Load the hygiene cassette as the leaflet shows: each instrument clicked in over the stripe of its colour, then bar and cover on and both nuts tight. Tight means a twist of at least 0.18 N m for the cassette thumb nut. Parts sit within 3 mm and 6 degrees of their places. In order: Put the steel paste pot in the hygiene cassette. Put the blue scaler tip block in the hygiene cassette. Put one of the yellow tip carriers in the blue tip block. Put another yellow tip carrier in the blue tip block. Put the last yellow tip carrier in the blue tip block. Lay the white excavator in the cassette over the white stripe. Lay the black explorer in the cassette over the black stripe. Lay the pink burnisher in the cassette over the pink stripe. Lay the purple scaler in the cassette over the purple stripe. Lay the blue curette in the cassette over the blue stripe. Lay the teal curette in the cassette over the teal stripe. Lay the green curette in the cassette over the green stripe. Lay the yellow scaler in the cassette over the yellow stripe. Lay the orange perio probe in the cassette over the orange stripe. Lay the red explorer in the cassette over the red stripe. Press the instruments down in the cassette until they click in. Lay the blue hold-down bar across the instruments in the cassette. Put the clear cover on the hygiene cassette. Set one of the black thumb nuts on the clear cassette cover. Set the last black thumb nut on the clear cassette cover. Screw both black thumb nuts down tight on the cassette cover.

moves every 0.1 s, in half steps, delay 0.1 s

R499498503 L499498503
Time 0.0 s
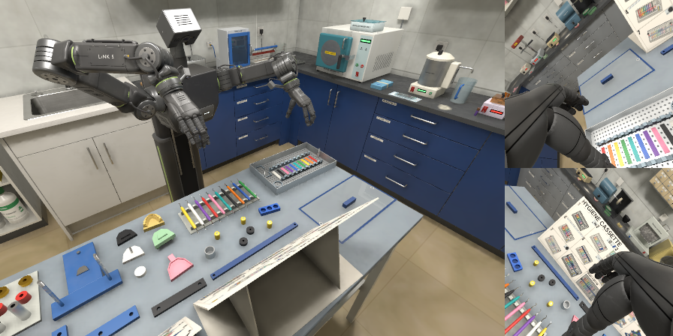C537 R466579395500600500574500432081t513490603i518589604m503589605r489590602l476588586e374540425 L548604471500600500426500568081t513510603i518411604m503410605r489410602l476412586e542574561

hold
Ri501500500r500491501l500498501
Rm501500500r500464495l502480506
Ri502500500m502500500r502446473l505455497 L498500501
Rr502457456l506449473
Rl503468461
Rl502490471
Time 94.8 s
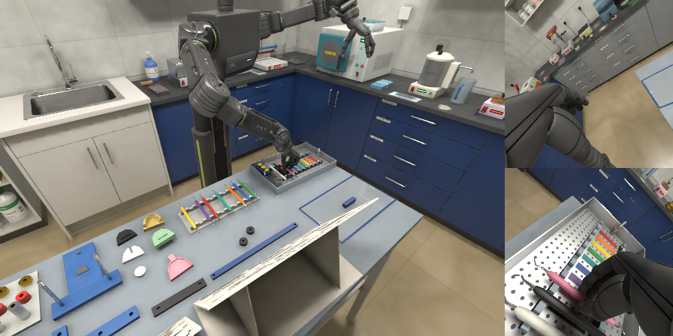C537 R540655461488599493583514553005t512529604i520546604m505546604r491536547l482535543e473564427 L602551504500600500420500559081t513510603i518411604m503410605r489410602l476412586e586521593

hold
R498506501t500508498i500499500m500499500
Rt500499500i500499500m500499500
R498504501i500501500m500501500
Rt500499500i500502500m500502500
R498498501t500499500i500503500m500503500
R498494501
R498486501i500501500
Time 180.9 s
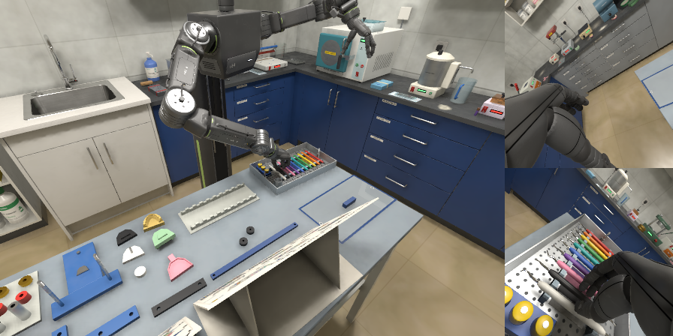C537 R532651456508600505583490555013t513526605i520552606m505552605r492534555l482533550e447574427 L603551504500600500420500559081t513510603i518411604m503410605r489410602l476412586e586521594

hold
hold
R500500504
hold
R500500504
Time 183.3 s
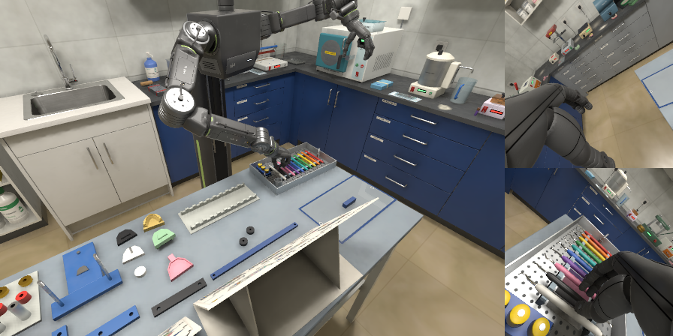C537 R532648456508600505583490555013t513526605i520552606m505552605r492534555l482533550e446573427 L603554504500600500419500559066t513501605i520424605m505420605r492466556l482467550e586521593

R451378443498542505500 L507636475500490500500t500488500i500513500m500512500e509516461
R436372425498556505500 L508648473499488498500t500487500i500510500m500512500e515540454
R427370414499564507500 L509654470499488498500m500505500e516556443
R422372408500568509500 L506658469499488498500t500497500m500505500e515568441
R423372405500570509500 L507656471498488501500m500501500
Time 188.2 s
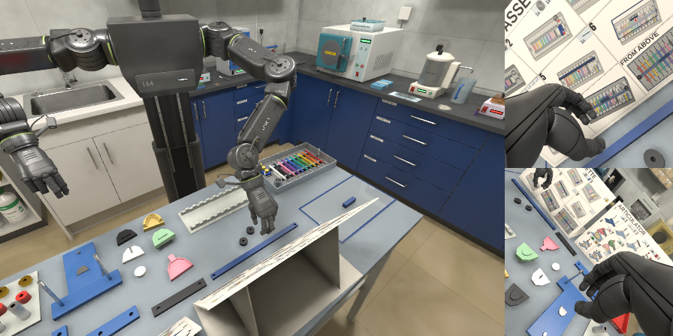C537 R386600364500600500575500434013t513526605i520552606m505552605r492534555l482533550e309539422 L510635365500600500441500581027t513480604i520441605m505441605r492466556l482467551e526555445

hold
L496508500
L498520501
L496538502
L494548501
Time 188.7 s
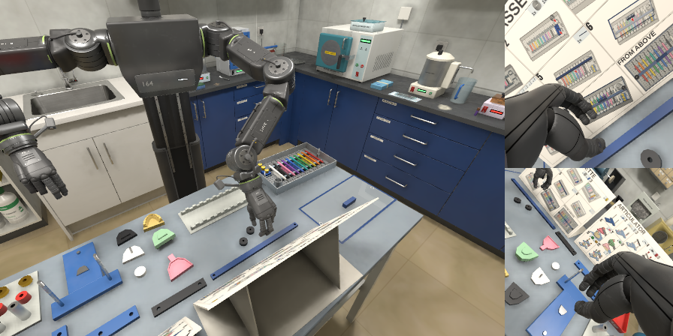C537 R385600364501600501575500434013t513526605i520552606m505552605r492534555l482533550e309539422 L509637365500600500441500580027t513480604i520441605m505441605r492466556l482467551e525557444

L491548500500502500500
L490540498
L494526501
R502498504
hold
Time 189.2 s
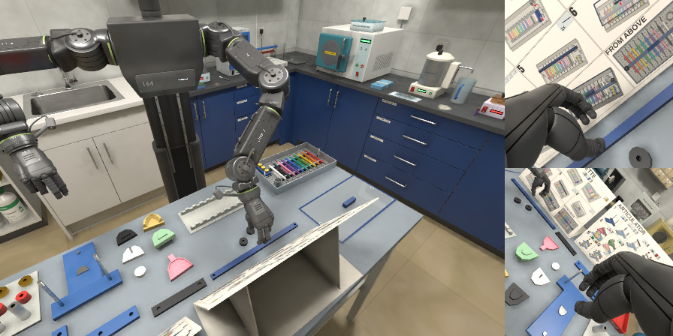C537 R385601364501600501575500434013t513526605i520552606m505552605r492534555l482533550e309539422 L507645364500600500441500581027t513480604i520441605m505441605r492466556l482467551e522562443

hold
hold
hold
L503508501
L507518501
L507536501
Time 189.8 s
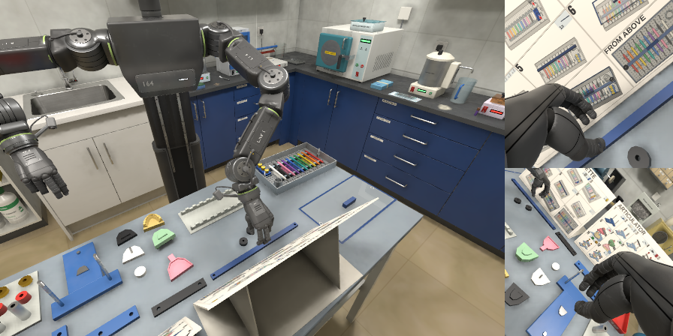C537 R385600364501600501575500434013t513526605i520552606m505552605r492534555l482533550e309539422 L507645364500600500441500581027t513480604i520441605m505441605r492466556l482467551e521562443

L508548503e475528493
L503556503e470532491
L503552501497500499500
L501542502
L501528502
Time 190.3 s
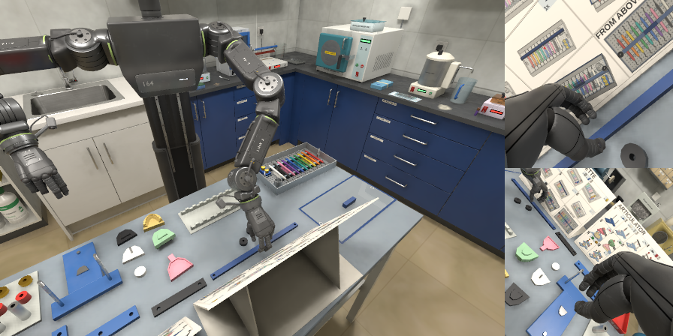C537 R386600364501600501575500434013t513526605i520552606m505552605r492534555l482533550e309539422 L508654364500600500441500581027t513480604i520441605m505441605r492466556l482467551e517567442

L502516504
hold
hold
hold
hold
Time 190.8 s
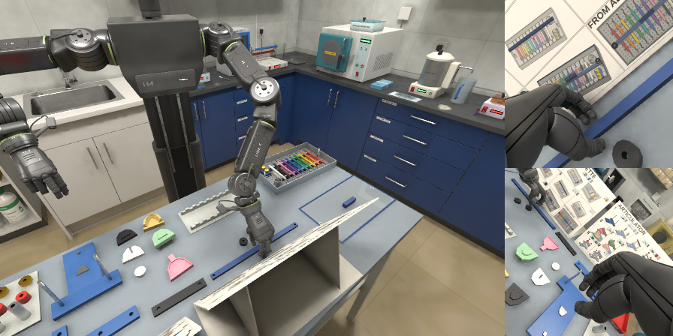C537 R385600364501600501575500434013t513526605i520552606m505552605r492534555l482533550e309539422 L508658364500600499441501581027t513480604i520441605m505441605r492466556l482467551e515570442

Lt500496500i500504500m500504500
hold
Lt500496500m500504500
Lt500496500i500504500m500504500
Lm500504500
Lt500497500i500504500m500504500
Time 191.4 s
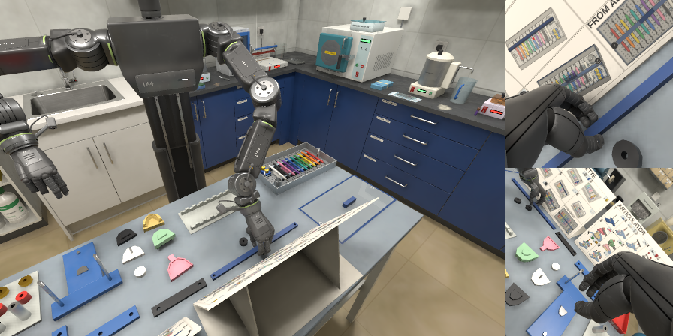C537 R385600364501600501575500434013t513526605i520552606m505552605r492534555l482533550e309539422 L508658364500600499441501581017t513475604i520446605m505446605r492466556l482467551e515570442

Lt500496500i500504500m500504500
Lt500501500i500504500m500499500
Lt500496499i499501500m500501499r500500499l500500499
Lt501489497i499503499m500505498r500500498l501500498
L501494502t502482494i499506497m500508497r500500497
L500488504i499507497l501500498
L502470504t501483494i499509497m499509496r500500498l501500498
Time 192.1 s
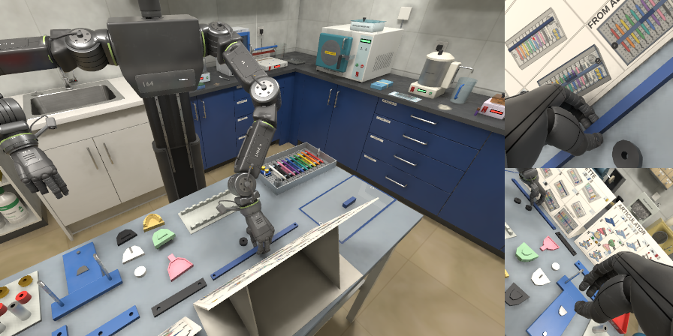C537 R385600364501600501575500434013t513526605i520552606m505552605r492534555l482533550e309539422 L508658364500600499441501581012t513473604i520449605m506449605r492466554l482467549e515570442

L502444504r500500498
L506424515r500500498l500500498
L513414538r500500498l500500498e562442525
L525422570e578440547
L537442604t502483494r500500498l500500498e588448570
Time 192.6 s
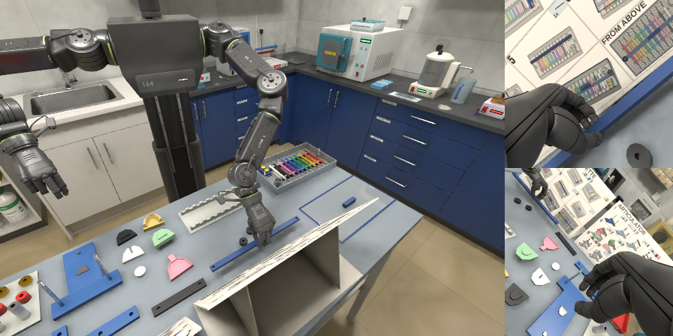C537 R385600364501600501575500434013t513526605i520552606m505552605r492534555l482533550e309539422 L509648365501600499441501581011t513473604i520449605m505449605r492466551l482467546e522564444

L548462632503502501500e595456596
L555478648e591468611
L559488658r500499498l500499499e583474623
L562494660501502502500e573480634
L563498662e562478641
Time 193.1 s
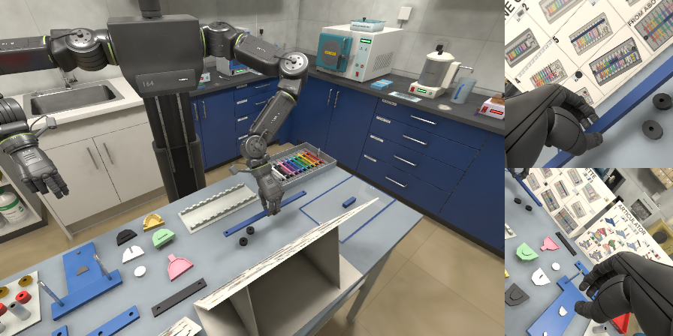C537 R386600364501600501575500434013t513526605i520552606m505552605r492534555l482533550e309539422 L518640388501600499442501581011t513473604i520449605m505449605r492466549l482467544e539555462

L563500662
L561502663503502501500
L560502664r499499499l500499499
L558502665503502501500
L559500662
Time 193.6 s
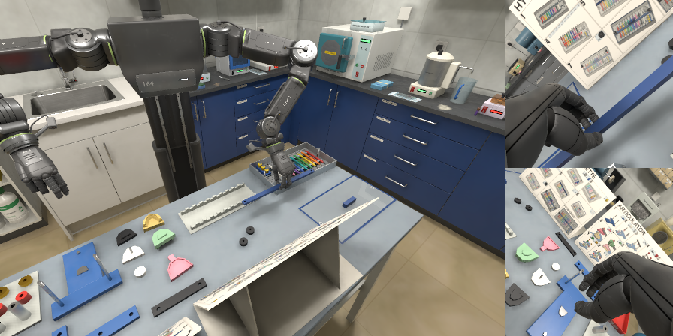C537 R386600364501600501575500434013t513526605i520552606m505552605r492534555l482533550e309539422 L531640422500600500443500582011t513473604i520449605m505449605r492465547l482466543e550551497

L558500660500502500500
L557500658500502500500
L554502651
L551506639
L542508615
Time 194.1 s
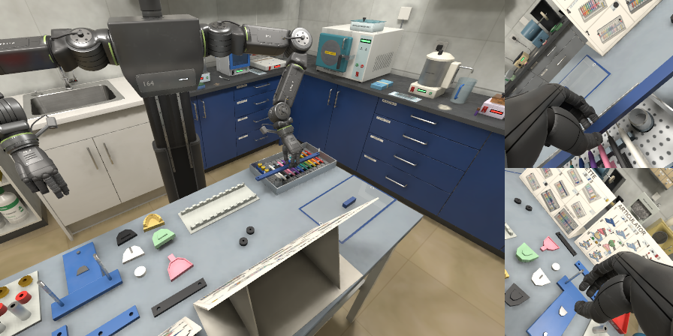C537 R386600364501600501575500434013t513526605i520552606m505552605r492534555l482533550e309539422 L541640449500600499444501583011t513473604i520449605m505449605r491465547l482465543e547546522

L529510586
L518508555
hold
L504502514
hold
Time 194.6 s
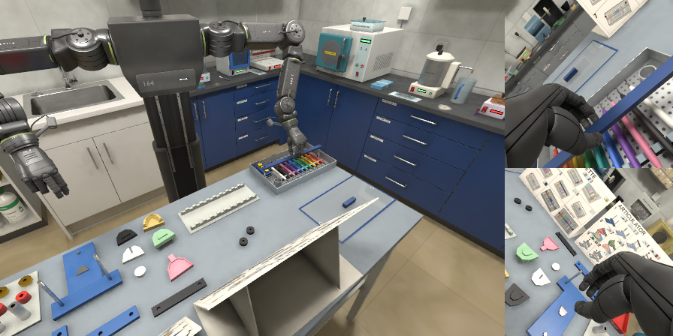C537 R386600364501600501575500434013t513526605i520552606m505552605r492534555l482533550e309539422 L547642466500600500444500583011t513473604i520449605m505449605r491465547l482465543e543541534

hold
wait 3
L496498502
L496498500
hold
hold
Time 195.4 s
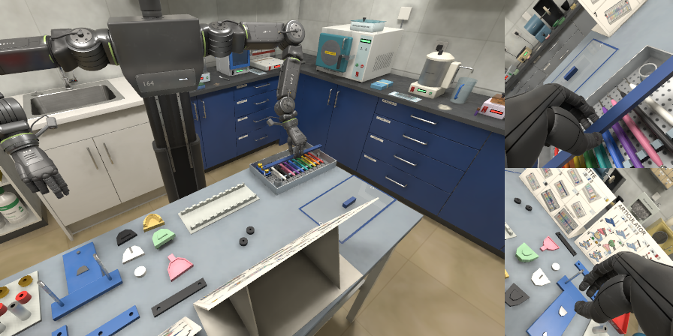C537 R386600364500600501575500434013t513526605i520552606m505552605r492534555l482533550e309539422 L547642466500600500444500583011t513473604i520449605m505449605r491465547l482465543e542541534

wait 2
L502504504500502500500
L502508505
L502512505
L502512504
L502512504
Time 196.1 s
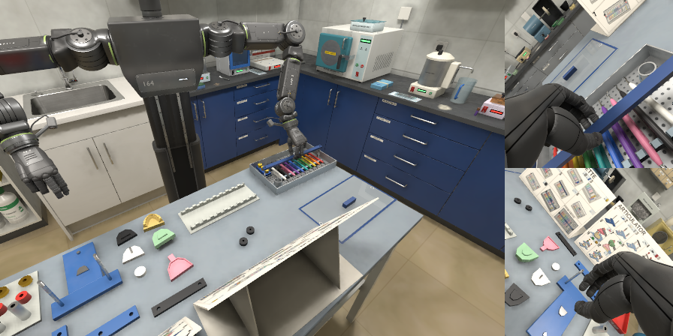C537 R386600364500600501575500434013t513526605i520552606m505552605r492534555l482533550e309539422 L548643466500600500445500583011t513473604i520449605m505449605r491465547l482465543e543542534

L499512503
hold
hold
L499502503
hold
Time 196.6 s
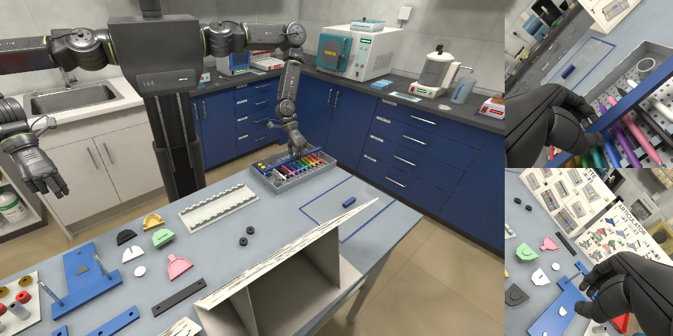C537 R386600364500600501575500434013t513526605i520552606m505552605r492534555l482533550e309539422 L548645466500600500445500583011t513473604i520449605m505449605r491465547l482465543e544543532

hold
hold
L499504503
L499508503
L499512503
L499512503
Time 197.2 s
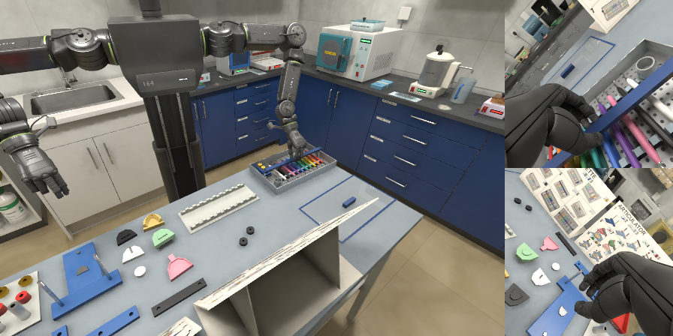C537 R386600364501600501575500434013t513526605i520552606m505552605r492534555l482533550e309539422 L548646466500600500445500583011t513473604i520449605m505449605r491465547l482465543e544543531

L499510503
hold
hold
hold
hold
L499494503
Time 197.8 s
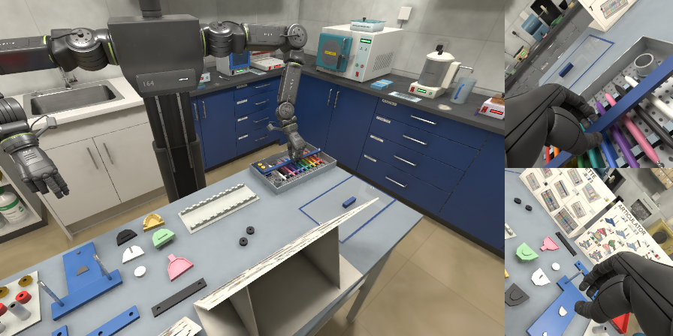C537 R386600364501600501575500434013t513526605i520552606m505552605r492534555l482533550e309539422 L548648466500600500445500583011t513473604i520449605m505449605r491465547l482465543e544544530

L499490503
L501486502
L501484502
L502488499i498509496r500499500
L503492497
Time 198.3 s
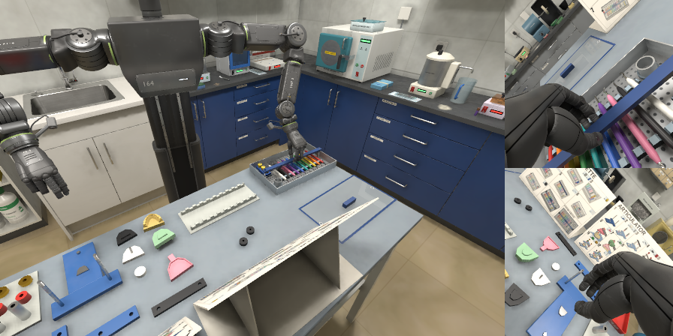C537 R386600364501600501575500434013t513526605i520552606m505552605r492534555l482533550e309539422 L548646466500600500445500583011t513473604i520449605m505449605r491465547l482465543e544543531

L503500497
L502506499
L500512500
L499514503
L497512503
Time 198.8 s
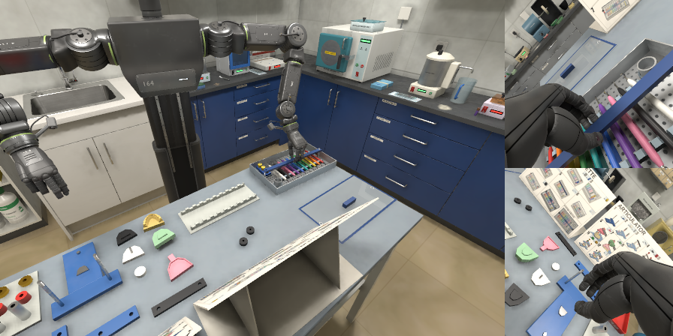C537 R386600364500600501575500434013t513526605i520552606m505552605r492534555l482533550e309539422 L548647466500600500445500583011t513473604i520449605m505449605r491464547l482465543e544543531

L497508503
hold
L498502501
hold
hold
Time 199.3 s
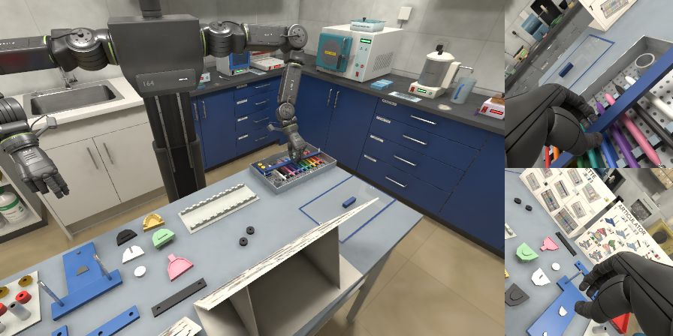C537 R386600364501600501575500434013t513526605i520552606m505552605r492534555l482533550e309539422 L548648466500600500445500583011t513473604i520449604m505449605r491464547l482465543e545544529

hold
L499498503
L499496503
L499492503501500497500
L496490502503500497500
L496490502504500494500
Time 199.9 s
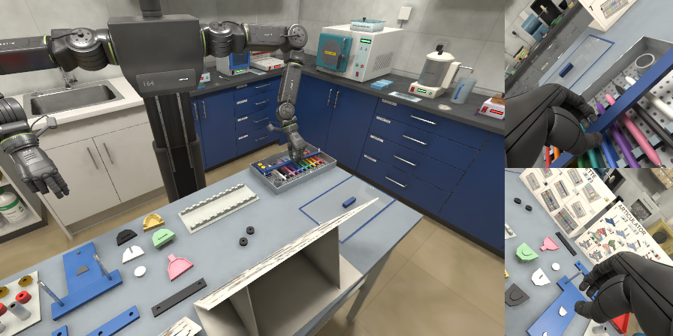C537 R386600364500600501575500434013t513526605i520552606m505552605r492534555l482533550e309539422 L548647466500600500445500583011t513473604i520449604m505449605r491464547l482465543e545544529

L498490501504500494500
L499490503504500494500
L499490503504500494500
L499488503504500494500
L496488502504500494500
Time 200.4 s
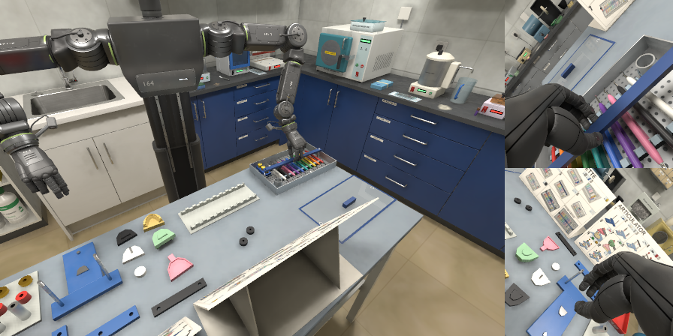C537 R386600364500600501575500434013t513526605i520552606m505552605r492534555l482533550e309539422 L548646466504600503445500583011t513473604i520449604m505449605r491464547l482465543e544543530

hold
hold
hold
hold
L499502503
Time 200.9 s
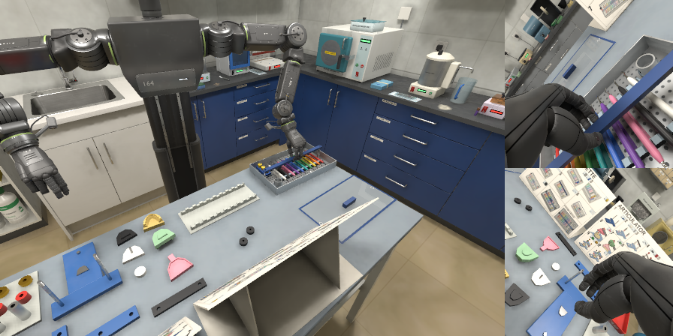C537 R386600364500600501575500434013t513526605i520552606m505552605r492534555l482533550e309539422 L548645466506600504445500583011t513473604i520449604m505449605r491464547l482465543e544543531

L499504503
L498506501
L497504499
L499502498
L502500499
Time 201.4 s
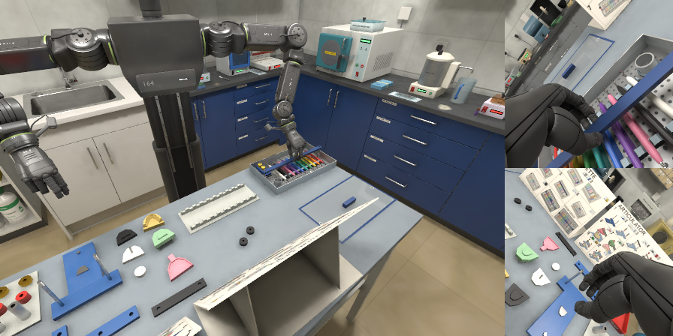C537 R386600364500600501575500434013t513526605i520552606m505552605r492534555l482533550e309539422 L547646466506600504445500583011t513473604i520449604m505449605r491464547l482465543e544543530

L503498503
L503498507t501483494i498508498
L499498507
L496500506
L497502503
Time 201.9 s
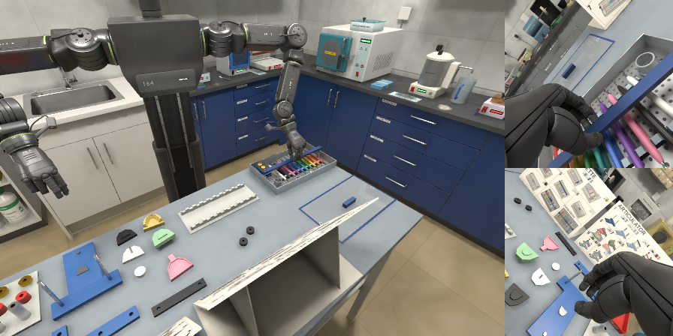C537 R386600364501600501575500434013t513526605i520552606m505552605r492534555l482533550e309539422 L548645466506600504445500584011t513473604i519449605m505449605r491464547l482465543e544543530

L499504503
L498508501
L500510500
L500510500
hold
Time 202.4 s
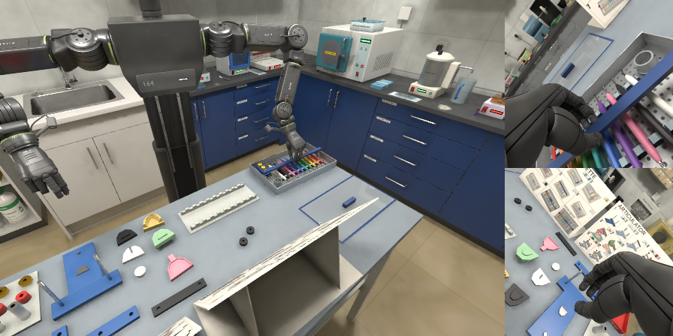C537 R386600364501600501575500434013t513526605i520552606m505552605r492534555l482533550e309539422 L548647466506600504445500583011t512473604i519449605m505449605r491464547l482465543e545544529

L499504503
hold
hold
hold
L499504503
L499508503
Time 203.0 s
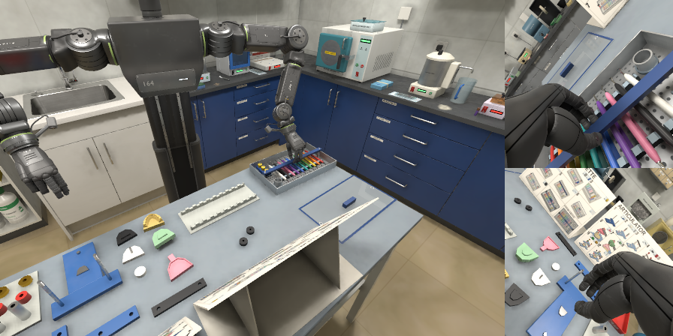C537 R386600364501600501575500434013t513526605i520552606m505552605r492534555l482533550e309539422 L548648466506600504445500583011t512473604i519449605m505449605r491464547l482465543e545544528

L499510503
L499512503
hold
hold
hold
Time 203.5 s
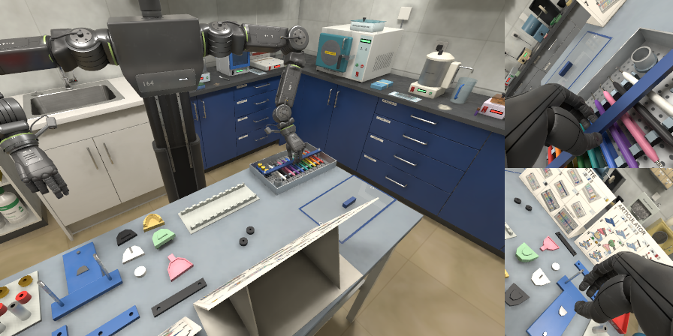C537 R386600364501600501575500434013t513526605i520552606m505552605r492534555l482533550e309539422 L547649466507600504445500583011t512473604i519449605m505449605r491464547l482465543e546545527

hold
L500504500
L499502498
L502502499
L504502500
L504498505
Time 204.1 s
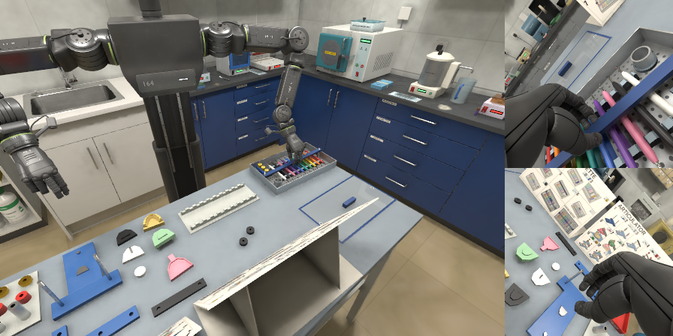C537 R386600364501600501575500434013t513526605i520552606m505552605r492534555l482533550e309539422 L548650466506600505445500583011t512473604i519449605m505449605r491464547l482465543e546545526

L501498508
L500498509
L497498508
L496500506
L496500502
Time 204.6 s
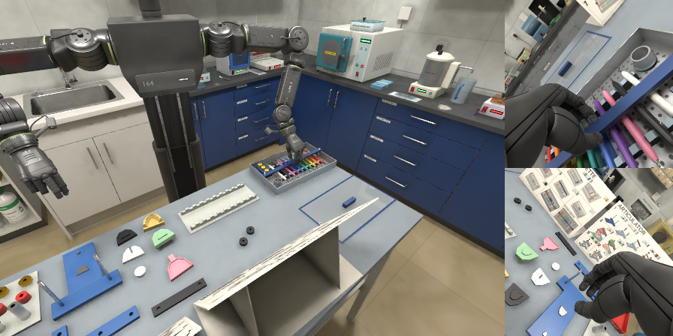C537 R386600364501600501575500434013t513526605i520552606m505552605r492534555l482533550e309539422 L547650466506600504445500584011t513473604i519449605m505449605r491464547l482465543e546545526

L497500499t500484494
L499500498
L500500500
L501502502
hold
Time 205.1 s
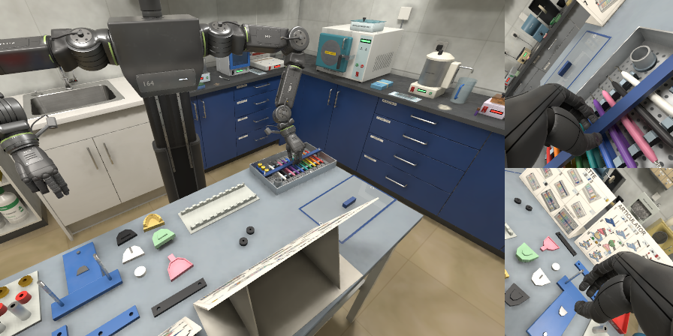C537 R386600364500600501575500434013t513526605i520552606m505552605r492534555l482533550e309539422 L547650466506600504445500583011t512473604i519449605m505449605r491464547l482465543e546545526

L500504504
hold
hold
L501500502
hold
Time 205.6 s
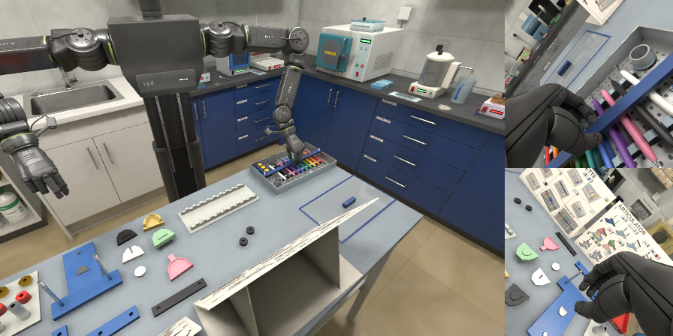C537 R386600364501600501575500434013t513526605i520552606m505552605r492534555l482533550e309539422 L547650466506600504445500583011t512473604i519449605m505449605r491464547l482465543e546546526

hold
L499502503
L499506503
L499508503
L499510503
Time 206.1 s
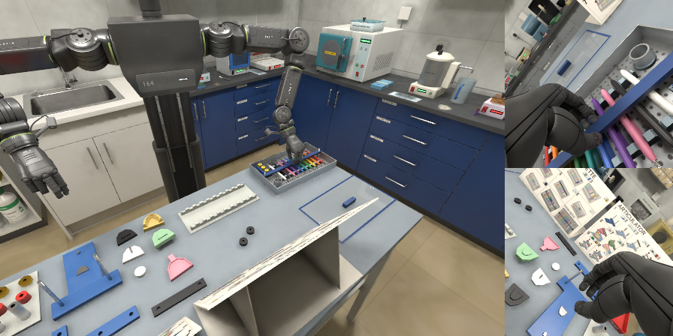C537 R386600364501600501575500434013t513526605i520552606m505552605r492534555l482533550e309539422 L547651466506600504445500583011t512473604i519449605m505449605r491464547l482465543e546546525

L497508503
L499508503
hold
hold
hold
hold
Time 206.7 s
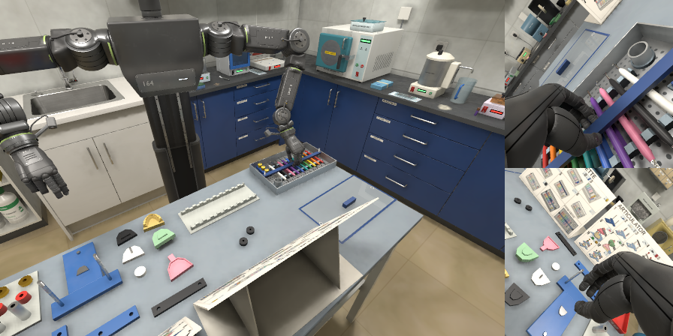C537 R386600364501600501575500434013t513526605i520552606m505552605r492534555l482533550e309539422 L547652466507600504445500583011t512473604i519449605m505449604r491464547l482465543e546547524

Lt500492498i500504499m500504499
Lt500499500i500500501m500500501
L499502503t500501500i500499500m500499500
L499500503t500501500i500498500m500498500
L499492503t500502500m500498500
L501482502t500503500i500497500m500497500
L505462496t501505500i500495500m500494500r500500502l500501503
L511446486r500501503
L530440465498500501500i501497500r500503504l501501505
